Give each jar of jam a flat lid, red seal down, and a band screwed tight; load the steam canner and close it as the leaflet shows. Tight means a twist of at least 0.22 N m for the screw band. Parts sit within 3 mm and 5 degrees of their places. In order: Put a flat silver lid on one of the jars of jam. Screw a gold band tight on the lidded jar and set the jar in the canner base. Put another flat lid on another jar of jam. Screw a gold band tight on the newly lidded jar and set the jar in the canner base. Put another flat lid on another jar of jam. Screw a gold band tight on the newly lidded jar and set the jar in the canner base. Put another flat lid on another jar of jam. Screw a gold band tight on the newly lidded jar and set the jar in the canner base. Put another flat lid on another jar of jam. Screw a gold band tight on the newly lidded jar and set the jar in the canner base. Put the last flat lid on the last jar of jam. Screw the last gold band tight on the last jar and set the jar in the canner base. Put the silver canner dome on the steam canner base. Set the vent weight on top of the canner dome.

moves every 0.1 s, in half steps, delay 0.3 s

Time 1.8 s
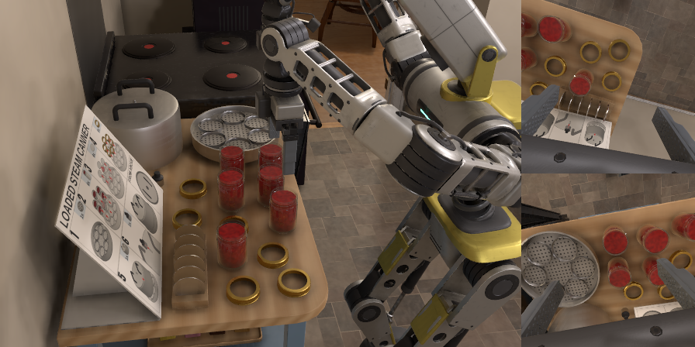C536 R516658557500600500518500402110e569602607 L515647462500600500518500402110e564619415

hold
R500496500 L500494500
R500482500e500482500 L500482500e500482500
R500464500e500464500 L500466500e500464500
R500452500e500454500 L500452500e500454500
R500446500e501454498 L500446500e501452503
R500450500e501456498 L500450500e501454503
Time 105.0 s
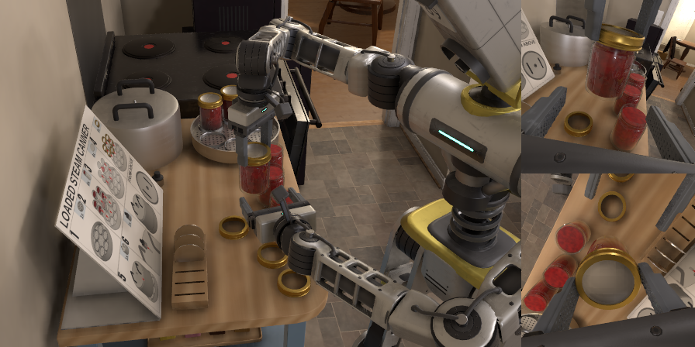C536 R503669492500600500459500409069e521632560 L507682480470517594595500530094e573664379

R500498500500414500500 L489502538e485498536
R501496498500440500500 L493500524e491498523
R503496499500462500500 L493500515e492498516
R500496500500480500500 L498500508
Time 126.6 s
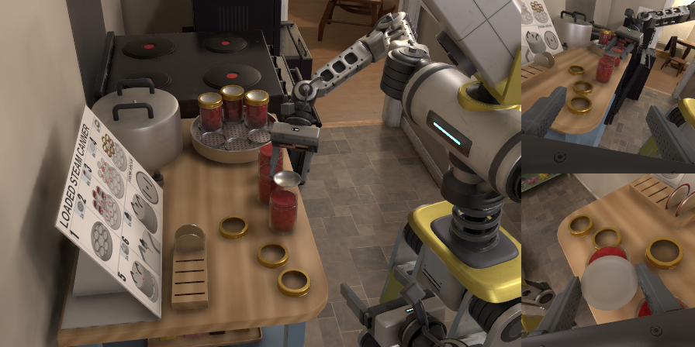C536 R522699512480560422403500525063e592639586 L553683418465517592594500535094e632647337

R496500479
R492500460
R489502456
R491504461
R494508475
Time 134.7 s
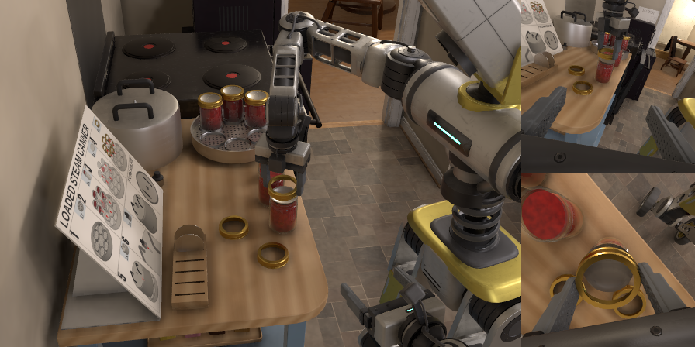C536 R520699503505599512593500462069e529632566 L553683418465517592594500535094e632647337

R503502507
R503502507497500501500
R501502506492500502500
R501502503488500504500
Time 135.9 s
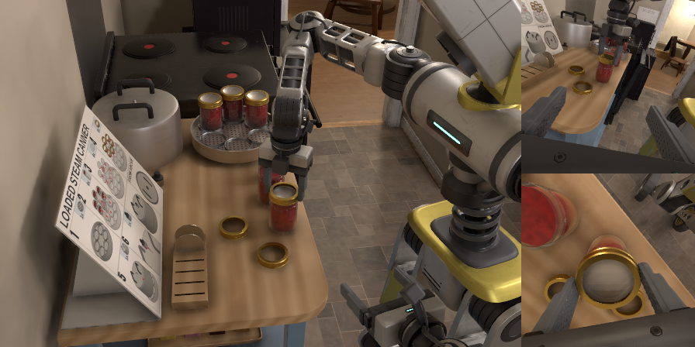C536 R520704503500600500593500463069e536633572 L553683418465517592594500535094e632647337

R500500500500504500500
R500502500500522500500
R500504500500546500500
R500506500500568500500
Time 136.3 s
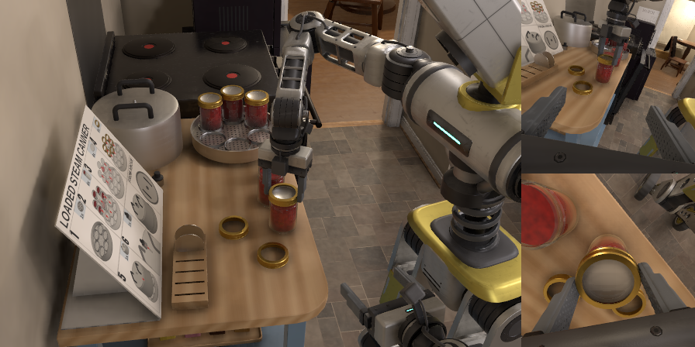C536 R520704503500600500592500461069e536633572 L553683418465517592594500535094e632647337

R500506500500584500500
R500506500500594500500
R502506501500596500500
R502506501500594500500
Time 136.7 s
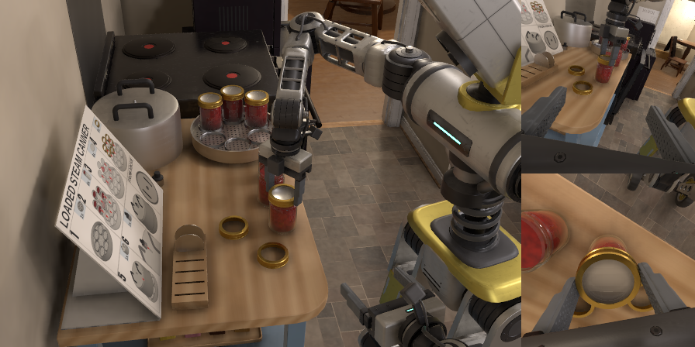C536 R520705503500600500566500425069e536634572 L553683418465517592594500535094e632647337

R502506501500594500500
R502504501500594500500
R502504501498596499500
R502504501498596499500
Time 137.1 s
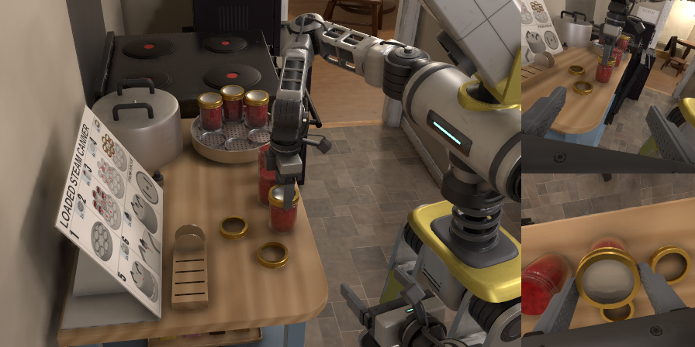C536 R520705503500600500502500400069e536635572 L553683418465517592594500535094e632647337

R500506500500594500500
R501504498500594500500
R502504501500594500500
R502504501500594500500
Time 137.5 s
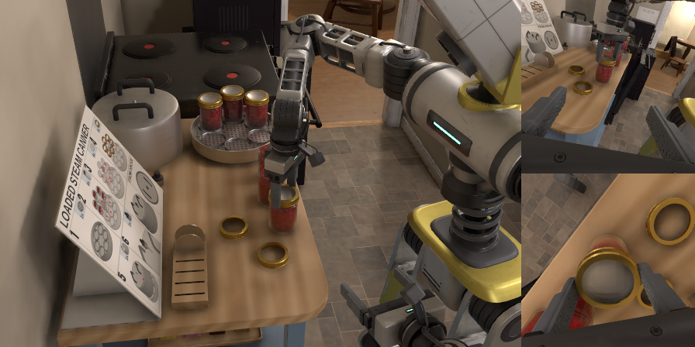C536 R520705503500600500437500422069e536635572 L553683418465517592594500535094e632647337

R502506501500596500500
R503504499500596500500
R501504498500594500500
R501506498500594500500
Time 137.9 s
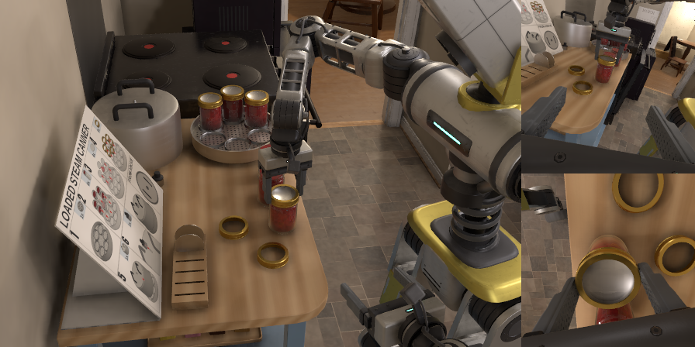C536 R520705503500600500402500480069e536636572 L553683418465517592594500535094e632647337

R500504500500594500500
R500504500500594500500
R500504500500596500500
R501504498500596500500
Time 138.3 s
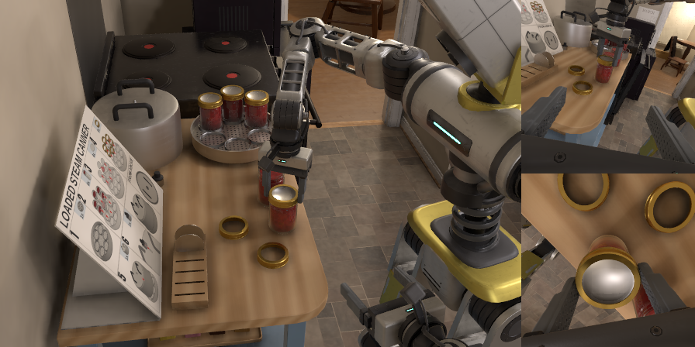C536 R520705503500600500412500548069e536637572 L553683418465517592594500535094e632647337

R501504498500594500500
R501506498500594500500
R500504500500594500500
R500504500500594500500
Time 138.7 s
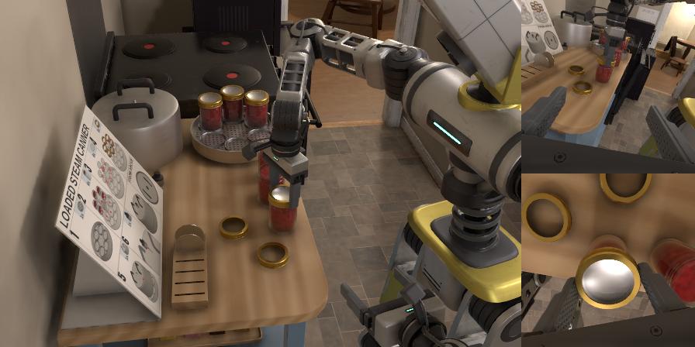C536 R520705503500600500463500593069e537638572 L553683418465517592594500535094e632647337

R500504500500596500500
R501506498500596500500
R500504500500594500500
R500504500500594500500
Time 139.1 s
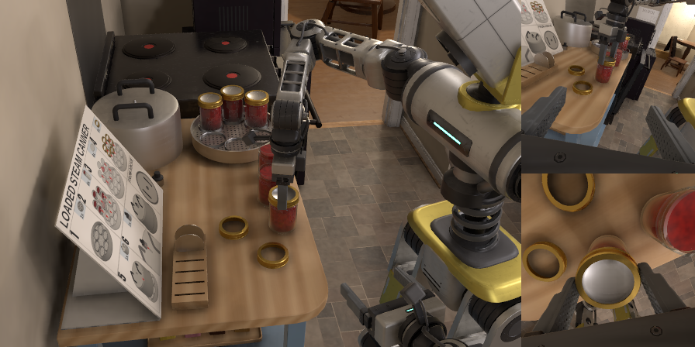C536 R520705503500600500531500595069e537639572 L553683418465517592594500535094e632647337

R500504500500594500500
R500506500500586500500
R500506500500574500500
R500504500500554500500
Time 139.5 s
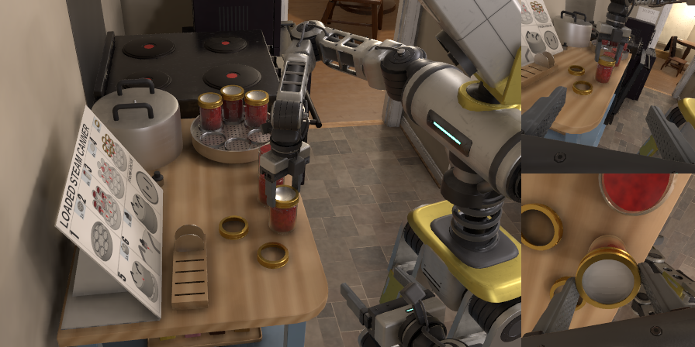C536 R520705503500600500585500553069e537639572 L553683418465517592594500535094e632647337

R500504500500534500500
R500504500500516500500
R500504500500506500500
hold
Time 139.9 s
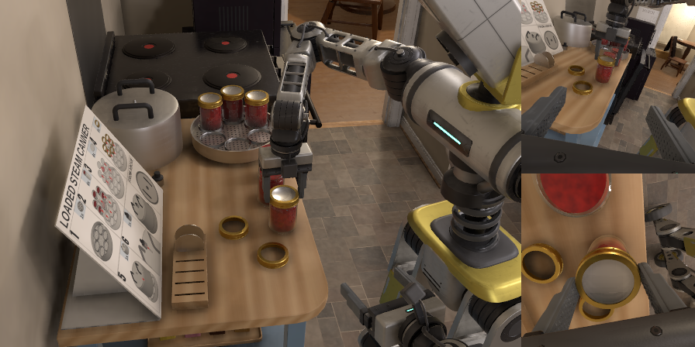C536 R520705503500600500599500514069e537640573 L553683418465517592594500535094e632647337

hold
R500488500
R500466500500496500500
R498432499500476500500
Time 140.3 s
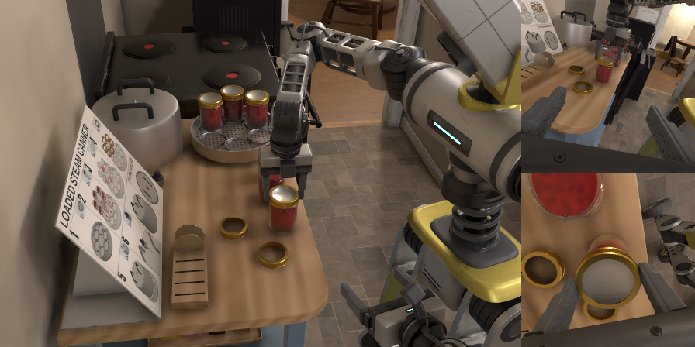C536 R520705503500600500599500511069e537640573 L553683418465517592594500535094e632647337

R500406500500450500500
R500392500500420500500
R501394498500398500500
R501410498499388502500
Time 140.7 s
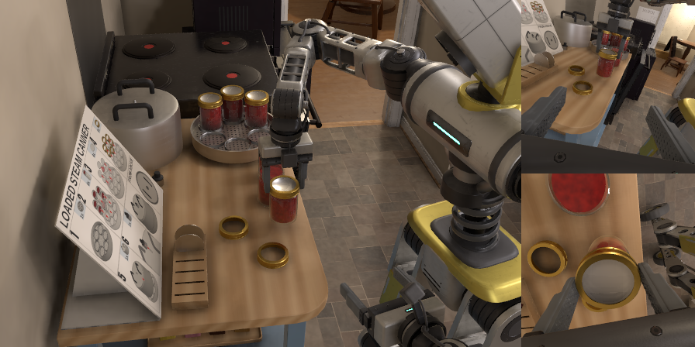C536 R520693503500600500596500529069e538637573 L553683418465517592594500535094e632647337

R500430500499386502500
R500450500500386500500
R498466499500384500500 L499500502
R498478499500384500500e494492499 L491500518
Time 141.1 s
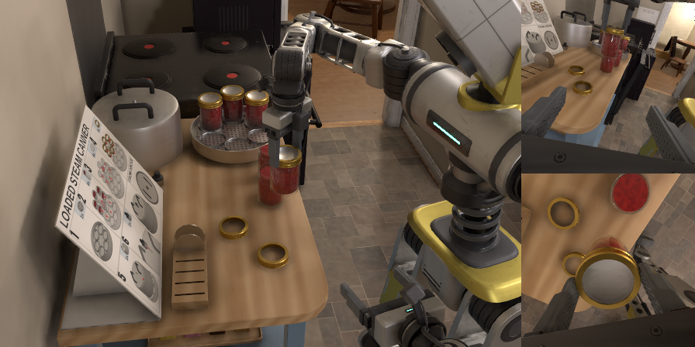C536 R520674503500600500547500588069e536633572 L553683418465517592594500535094e632647337

R500484500500386500500 L484500542
R500490500500386500500 L472502572
R500496500498386499500 L460502595e415546509
R500498500498386499500 L455500611e390540515
